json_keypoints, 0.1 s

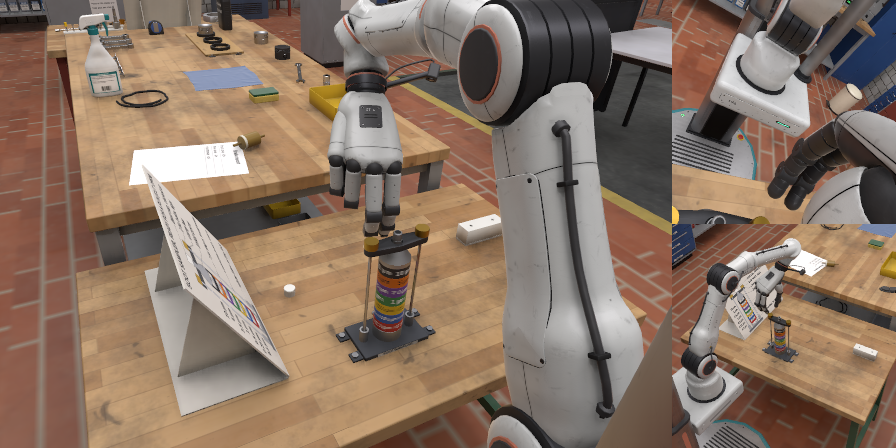R 522 -13 294, 1 1 -100, -95 32 -1, 40, tips 21 35 177, 34 97 178, 9 97 178, -14 57 94, -30 55 85. Base. Camera -100 295 725, 78 -30 -55, -34 -94 3
{"arm": {"points": [520.9, -13.7, 413.5, 550.5, -22.4, 293.7, 493.2, -3.3, 293.4], "thumb": [21.0, 35.4, 176.5], "index": [34.1, 96.8, 178.2], "middle": [9.2, 97.3, 178.2], "ring": [-14.0, 56.9, 93.6], "little": [-30.2, 55.2, 84.6]}, "base": [0.0, 0.0, 0.000]}

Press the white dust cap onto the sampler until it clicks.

{"arm": {"points": [530.3, -9.0, 421.7, 559.8, -13.7, 301.7, 500.6, -3.9, 301.7], "thumb": [21.8, 35.6, 177.3], "index": [34.0, 96.9, 178.2], "ring": [-14.0, 56.9, 93.8], "little": [-29.9, 55.2, 84.2]}}
